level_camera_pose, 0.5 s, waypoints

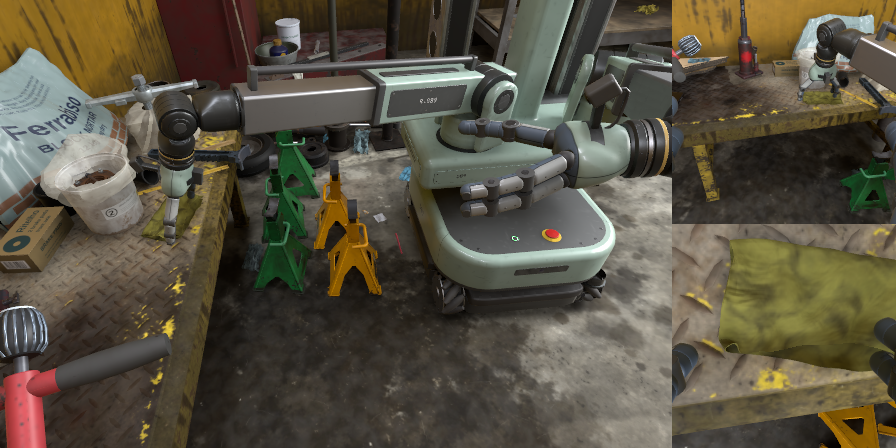R -349 535 623, -31 95 10, -1 -10 99, 112, tips 0 -65 146, 12 64 147, -12 64 147. L 147 265 388, -96 18 20, 20 0 98, 126, tips 0 75 145, 12 -74 147, -12 -74 147. Camera 1024, -3 68 73, 100 4 0
R413634406469595510499490599112t500500500i500500500m500500500 L537566347404518520520500598126t500500500i500500500m500500500

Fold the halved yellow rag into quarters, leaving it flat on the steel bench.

R412634407467594510506491599112m500499500
